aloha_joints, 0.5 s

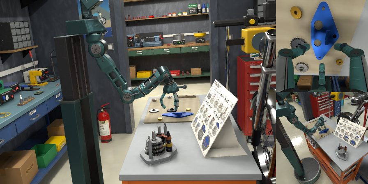R joints -15 21 105 35 -103 134, 470 169 72, 0 -1 -100, -22 -97 1, 77, tips 0 -47 153, 41 23 153, -40 23 152. Torso joints 725. Base. Camera 972 -1595 633, -37 90 -24, 93 36 -9
[-0.265, 0.373, 1.841, 0.613, -1.793, 2.330, 0.52, 0.000, -0.047, 0.153, 0.041, 0.023, 0.153, -0.040, 0.023, 0.152, 0.725, 0.000, 0.000, 0.000]

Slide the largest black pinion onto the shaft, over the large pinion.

[-0.454, 0.405, 1.713, 0.628, -1.727, 2.255, 0.52, 0.000, -0.046, 0.153, 0.040, 0.023, 0.152, -0.040, 0.024, 0.152, 0.725, 0.000, 0.000, 0.000]
